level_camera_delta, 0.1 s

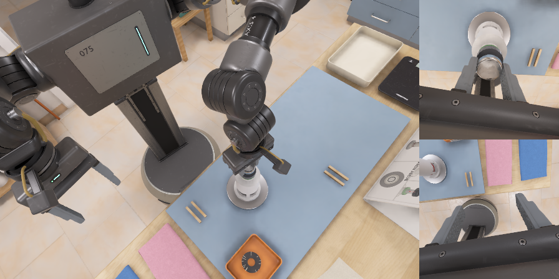R -271 438 116, 20 96 -17, -64 0 -77, 80. L 23 609 231, 0 100 0, -82 0 -57, 36. Base. Camera 840, -11 88 45, 99 12 0

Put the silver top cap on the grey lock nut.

R500500500 L500503500500500500464 B500500500
